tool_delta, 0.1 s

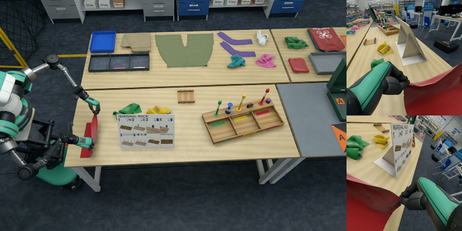R -588 1557 737, -1 100 8, 100 0 5, 0, tips 16 43 125, 22 51 126, 7 48 125, -12 47 121, -28 49 110. L -602 1572 1010, 2 84 -54, -100 0 -4, 0, tips 13 -47 123, 22 -50 126, 3 -50 127, -12 -47 122, -27 -49 110. Base. Camera 1725, 0 84 53, 100 0 0

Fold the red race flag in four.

R498517518499500500500t504537479i496476488m498489493r500500500l500500500 L490482517501500500500t507467480i496522490m501513493r500500500l500499500
